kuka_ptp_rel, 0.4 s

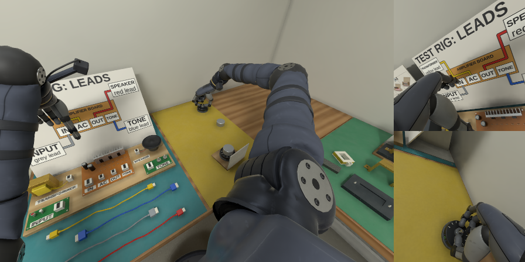R joints -58 103 36 59 143 -54 -65, 505 -624 19, -1 0 -100, 90 43 0, 9, tips 17 30 106, 19 65 108, 6 44 71, -10 41 64, -21 40 58. L joints 71 -16 -36 74 9 -110 41, 604 -87 189, 0 0 -100, -100 0 0, 96, tips 15 12 123, 21 -106 124, 4 -106 125, -13 -107 122, -28 -104 102. Torso joints 564. Camera 102 -65 480, 45 -57 -68, -78 -62 0

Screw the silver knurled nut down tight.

R: GRIP(1.4)
R: SET_thumb({thumb_x -6.9, thumb_y 5.5, thumb_z -0.5})
R: SET_index({index_x 5.1, index_y -7.1, index_z -0.4})
